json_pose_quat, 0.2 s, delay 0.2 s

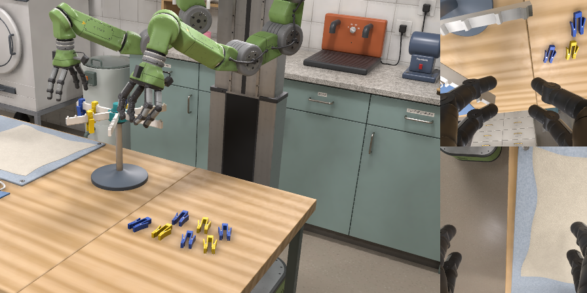R 346 -473 165, 0 0 -100, 100 7 0, 126, tips 18 -74 147, 18 74 147, -18 74 147, -18 -74 147. L 612 2 241, 41 -9 -91, 23 97 1, 39, tips 18 27 147, 18 -27 147, -18 -27 147, -18 26 146. Base. Camera 1740 827 741, -83 -42 -38, -47 88 5
{"right": {"position": [0.346, -0.473, 0.165], "rotation": [0.002, -0.681, -0.732, -0.001], "gripper": 0.126, "thumb": [0.018, -0.074, 0.147], "index": [0.018, 0.074, 0.147], "middle": [-0.018, 0.074, 0.147], "ring": [-0.018, -0.074, 0.147]}, "left": {"position": [0.612, 0.002, 0.241], "rotation": [0.212, 0.115, 0.970, -0.021], "gripper": 0.039, "thumb": [0.018, 0.027, 0.147], "index": [0.018, -0.027, 0.147], "middle": [-0.018, -0.027, 0.147], "ring": [-0.018, 0.026, 0.146]}, "base": [0.000, 0.000, 0.000]}

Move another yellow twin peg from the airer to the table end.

{"right": {"position": [0.346, -0.473, 0.164]}, "left": {"position": [0.613, -0.099, 0.267], "rotation": [0.130, 0.204, 0.970, -0.027], "thumb": [0.018, 0.028, 0.147], "middle": [-0.018, -0.026, 0.146]}}
